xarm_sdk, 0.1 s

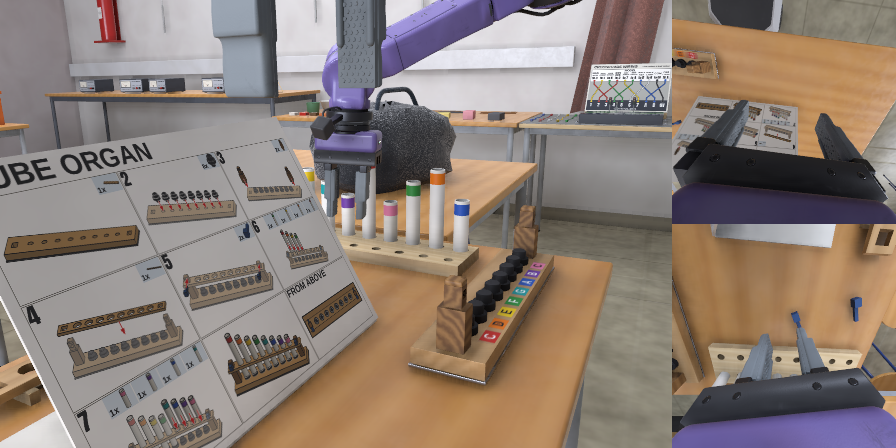R 577 -127 112, 3 5 -100, 95 31 4, 36. L 301 330 327, 0 0 -100, 0 100 0, 94. Base. Camera 102 604 330, 54 -80 -27, -83 -56 -2
right.set_servo_cartesian([576.5, -126.9, 112.0, 177.7, -2.1, 108.1])
right.set_gripper_position(324)
left.set_servo_cartesian([301.3, 329.6, 327.1, -179.9, -0.1, 180.0])
left.set_gripper_position(850)
base.move(0.0, 0.0, 0.0)

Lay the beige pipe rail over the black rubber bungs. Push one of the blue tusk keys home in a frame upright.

right.set_servo_cartesian([591.1, -134.2, 108.9, 179.8, -0.7, 116.1])
left.set_servo_cartesian([301.2, 329.5, 327.0, -179.9, -0.2, 180.0])
base.move(0.1, 0.0, 0.0)
